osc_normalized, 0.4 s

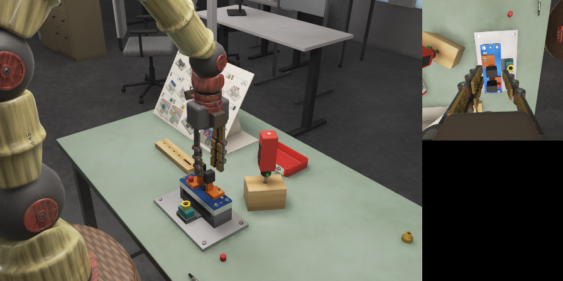R 481 41 168, -1 0 -100, -99 15 1, 42. Camera -100 -562 735, 60 61 -51, 71 -70 0

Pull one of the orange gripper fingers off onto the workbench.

[0.008, 0.003, -0.124, 0.000, 0.000, -0.007, 0.36]
